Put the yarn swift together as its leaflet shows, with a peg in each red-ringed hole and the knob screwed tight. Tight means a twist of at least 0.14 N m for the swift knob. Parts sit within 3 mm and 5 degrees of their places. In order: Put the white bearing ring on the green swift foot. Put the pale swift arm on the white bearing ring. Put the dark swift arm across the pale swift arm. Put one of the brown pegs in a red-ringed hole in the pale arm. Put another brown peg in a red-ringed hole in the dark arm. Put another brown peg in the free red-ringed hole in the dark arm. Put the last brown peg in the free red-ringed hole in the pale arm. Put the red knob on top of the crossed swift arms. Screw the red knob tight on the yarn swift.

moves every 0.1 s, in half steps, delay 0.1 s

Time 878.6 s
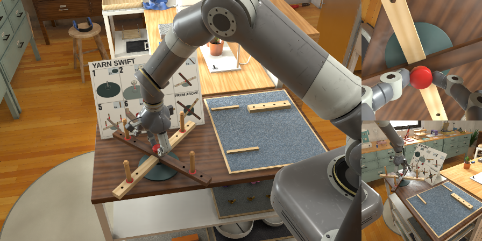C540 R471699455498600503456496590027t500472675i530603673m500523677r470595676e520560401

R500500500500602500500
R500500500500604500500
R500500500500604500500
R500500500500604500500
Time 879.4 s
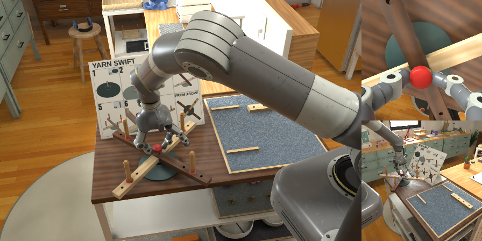C540 R471699455503600501592497540027t500472675i530603673m500523677r470595676e508572383

R500500500500578500500
R500500500500544500500
R500500500500514500500
hold
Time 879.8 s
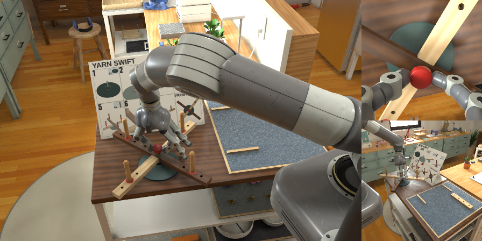C540 R471699455503600500599497484027t500473675i530603673m500523677r470595676e504577379

hold
R500500500500498500500t500506498i500503498m500491497
R502500499500496500500t500500501i500501500m500499500
R500500500500494500500t500498500m500501500
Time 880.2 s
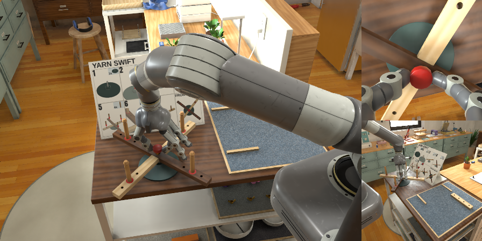C540 R471699455503600500599497483028t500472675i530603674m500523677r470595676e504577379

R500500500500494500500t500497500m500502500
R500500500500490500500t500496500i500500501m500503500
R497500499500482500500t500492500i500506496m500509500r500508496
R495500498500464500500t500488500i500514491m500515500r500517491
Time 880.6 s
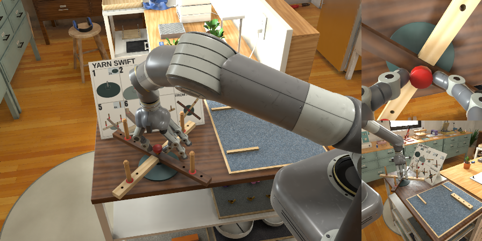C540 R471699455503600500599497489034t500469675i530603673m500526677r470595676e504577379

R493498499500446500500t500489500i500514490r500522486
R491500495500432500500i500512491m500508500r500518487
R492500493500420500500i500510492r500511491
R498500492500408500500i500507494m500501501r500507494
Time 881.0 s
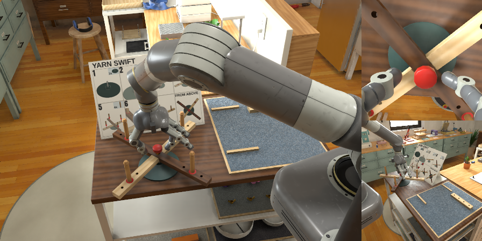C540 R469699454503600501596496528059t500458676i530617663m500540677r470616664e506574382

R505500493500400500500r500504496
R506498495500396500500r500503498
R509498496500396500500i500503497
R510500498498396501500e531472536
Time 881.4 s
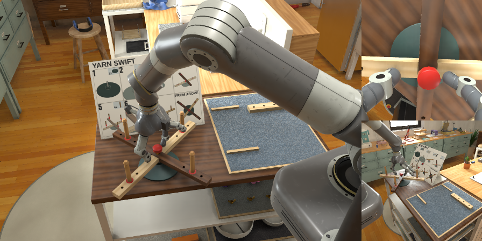C540 R470699452502600504549496587061t500457676i530622660m500542678r470624657e512566388

R509500500498396501500i500504496
R510500502500396500500
R511500504500396500500i500504496
R509500505498396501500
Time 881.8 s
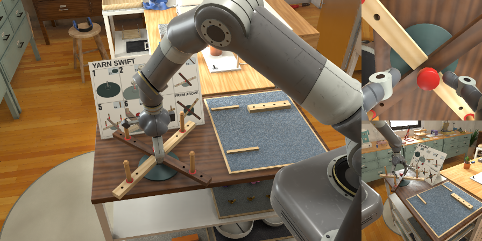C540 R471699452498600503470496595061t500457676i530622660m500541678r470625657e519560397

R506498508498396501500
R506500508500396500500
R504500509500396500500
R502498508500396500500
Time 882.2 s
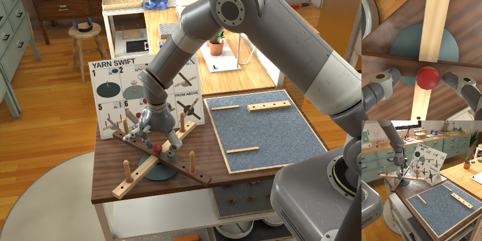C540 R473699454496600501410496543061t500457676i530622660m500541678r470624657e526558409

R500498509500396500500
R498500510500396500500e521508539
R497500508500396500500e518512538
R495500507500396500500
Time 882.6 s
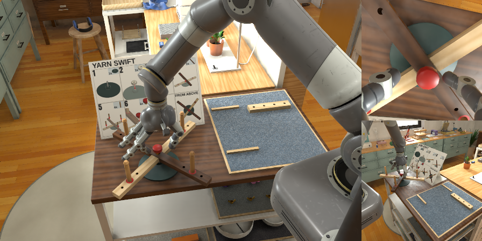C540 R473699456497600498407496462061t500457676i530622660m500541678r470624657e532559418

R495500507500396500500
R494500505500396500500
R490498502500396500500
R492500497500404500500
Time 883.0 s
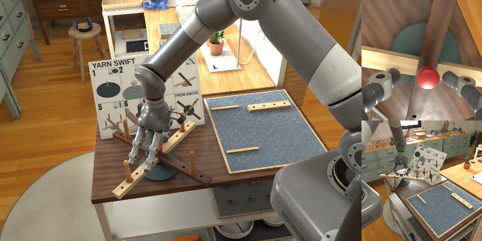C540 R472699457499600497465497406061t500457676i530622660m500541678r470624657e537562427

R495500494500412500500e504510513
R501502488500422500500
R502502486500438500500
R503500492500466500500
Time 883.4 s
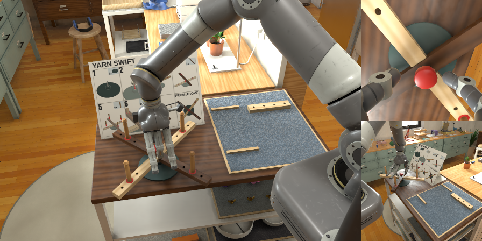C540 R471699456501600497533497406061t500457676i530622660m500541678r470624657e539564431

R501500497500490500500
hold
hold
R502500499500504500500t500504500i500503497m500496500
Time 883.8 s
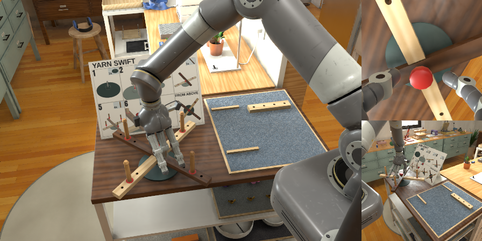C540 R471699455502600497548497412061t500457676i530622660m500541678r470624657e539564431

Rt500512500m500488500
R501500497500504500500m500488500
R499498498500506500500t500512500m500487500
R500498500500506500500t500512500m500489500
